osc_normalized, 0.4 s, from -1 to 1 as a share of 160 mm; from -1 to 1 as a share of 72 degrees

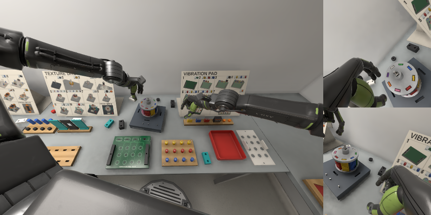R 480 -7 164, -18 38 -91, 91 42 0, 28, tips 15 17 124, 15 77 125, 6 43 74, -10 40 66, -21 39 59. L 501 259 206, 0 -1 -100, -100 2 0, 42, tips 15 -19 124, 23 -76 125, 7 -75 125, -10 -40 66, -22 -39 60. Base. Camera 100 20 609, 64 16 -75, 25 -97 0

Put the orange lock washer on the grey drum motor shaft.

[-0.002, 0.006, 0.001, 0.000, 0.000, 0.000, 0.42, 0.000, 0.000, 0.000, 0.000, 0.000, 0.000, 0.000, 0.000, 0.000, 0.000, 0.000, 0.000, 0.000, 0.000, 0.000, -0.188, 0.438, 0.011, 0.005, 0.000, 0.007, 0.12, 0.000, 0.000, 0.000, 0.000, 0.000, 0.000, 0.000, 0.000, 0.000, 0.000, 0.000, 0.000, 0.000, 0.000, 0.000, 0.000, 0.000, 0.000]
